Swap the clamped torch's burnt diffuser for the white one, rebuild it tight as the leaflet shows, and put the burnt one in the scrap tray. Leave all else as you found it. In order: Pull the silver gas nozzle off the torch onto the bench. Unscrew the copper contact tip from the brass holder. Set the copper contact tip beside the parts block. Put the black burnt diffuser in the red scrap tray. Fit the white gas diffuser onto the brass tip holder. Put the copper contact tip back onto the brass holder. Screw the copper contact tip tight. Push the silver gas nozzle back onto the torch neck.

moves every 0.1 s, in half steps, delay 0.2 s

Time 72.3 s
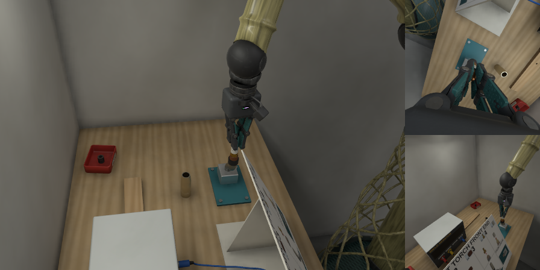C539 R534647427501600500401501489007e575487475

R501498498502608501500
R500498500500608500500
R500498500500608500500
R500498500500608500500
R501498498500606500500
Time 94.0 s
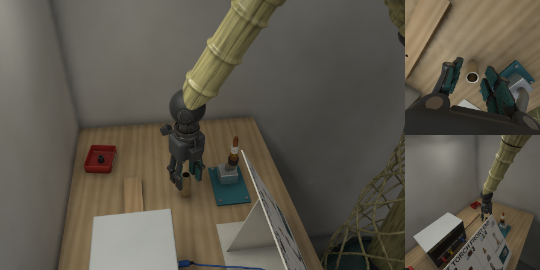C539 R501681421500600500582500557050e560519419

hold
hold
R500500500500500500460
R500500500500500500460
R501500498500500500460
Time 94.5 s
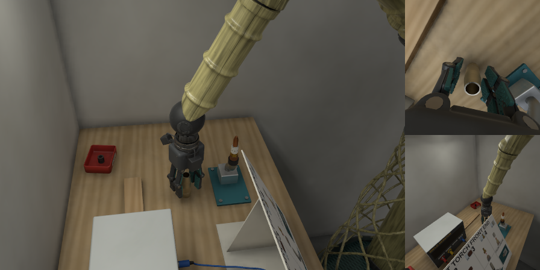C539 R501685421500600500582500557050e559521419

R501498498500500500469
hold
hold
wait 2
R500478500
R502456501
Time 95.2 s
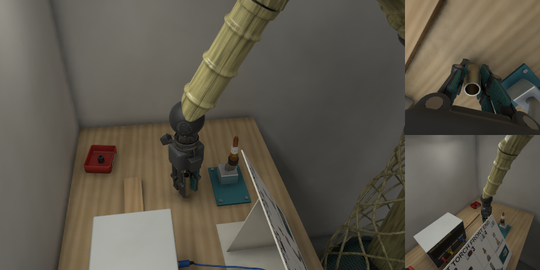C539 R501685421500600500582500557026e559521419

R503428499
R503408499
R506396501
R512396502
R521396502
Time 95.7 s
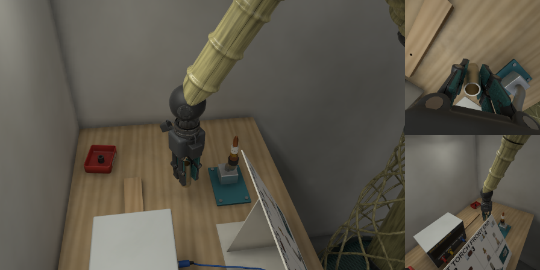C539 R501668421500600500582501557026e569507420

R531398505
R547406509
R560414511
R572426513
R585440515
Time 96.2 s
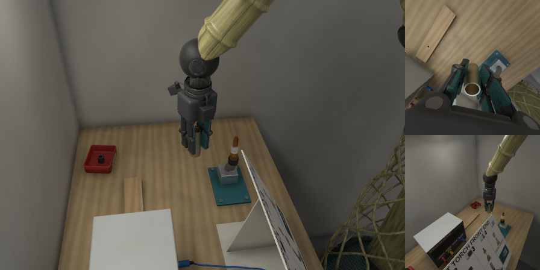C539 R510641423499600500582501557026e589488422

R594462515
R590488513
R556530509
R521566502
R500576500
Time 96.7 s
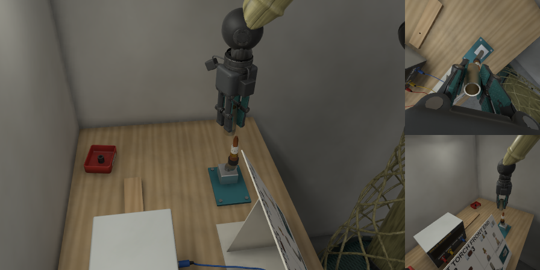C539 R533633427499600500582501557026e604477425

R498566499
R504546500
R504532500
R503524499
R500520500
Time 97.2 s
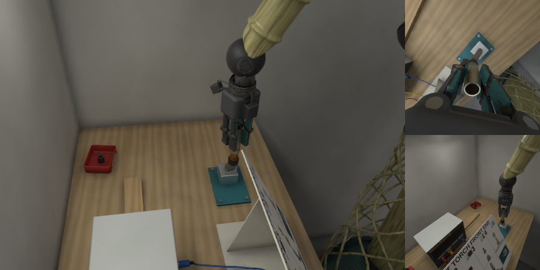C539 R534649427500600500582500557026e591485425

hold
R500506500
hold
hold
hold
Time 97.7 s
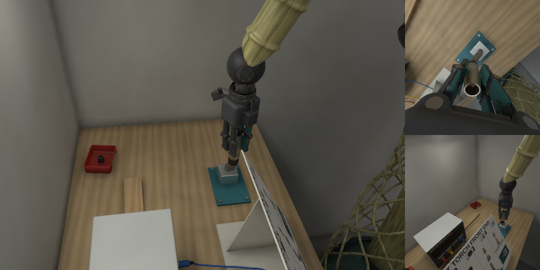C539 R533652427500600500582500557026e589487425

hold
R500508500
R500516500
R500520500
R500520500
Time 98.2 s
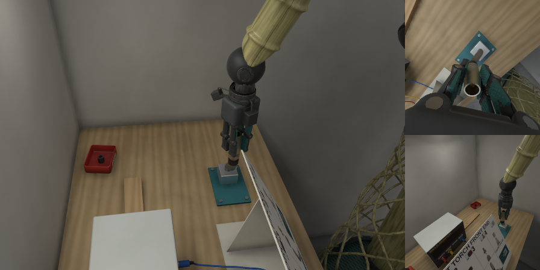C539 R534653427500600500582500557026e587488425

hold
hold
R500512500
R500504500
R500498500
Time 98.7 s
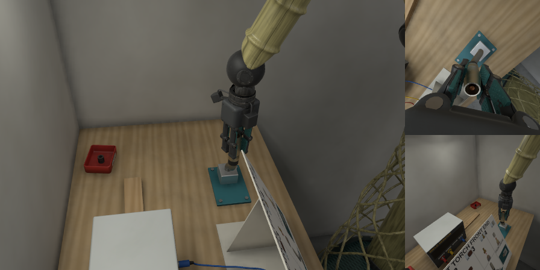C539 R534653427500600500582500557026e587488425

R500494500
hold
hold
R502498501
hold
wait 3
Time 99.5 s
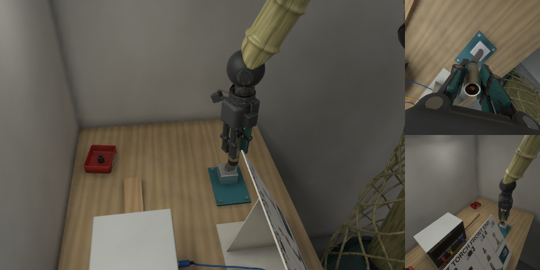C539 R534653427500600500582500557026e587487425

hold
hold
hold
R500500500500500500515
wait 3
R503494499500500500514
R503474499
R501450498500500500513
